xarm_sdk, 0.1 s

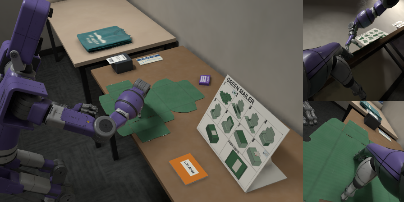R 581 -47 797, 0 0 -100, 17 98 0, 96, tips 15 -12 123, 21 106 124, 4 106 125, -13 107 122. L 358 96 724, 65 -45 -61, -50 35 -79, 96, tips 15 12 123, 21 -106 124, 4 -106 125, -13 -107 122. Base. Camera 131 -1379 1818, 31 76 -57, 91 -41 -7
right.set_servo_cartesian([581.4, -47.4, 797.2, -179.9, -0.1, 170.0])
right.set_gripper_position(850)
right.move_thumb(15.0, -12.0, 123.1)
right.move_index(21.1, 105.7, 124.2)
right.move_middle(4.1, 106.1, 125.2)
right.move_ring(-12.5, 106.7, 121.6)
left.set_servo_cartesian([358.1, 96.3, 723.8, -127.7, 0.3, -125.0])
left.set_gripper_position(850)
left.move_thumb(15.1, 12.0, 123.1)
left.move_index(21.1, -105.7, 124.2)
left.move_middle(4.0, -106.3, 125.3)
left.move_ring(-12.5, -106.9, 121.6)
base.move(0.0, 0.0, 0.0)

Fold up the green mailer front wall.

right.set_servo_cartesian([581.5, -46.9, 794.8, -179.7, -0.2, 170.0])
right.move_thumb(14.9, -11.9, 123.1)
right.move_middle(3.9, 106.2, 125.3)
right.move_ring(-12.6, 106.7, 121.6)
left.set_servo_cartesian([358.0, 96.9, 723.6, -128.1, 0.2, -125.0])
base.move(0.1, 0.0, 0.0)
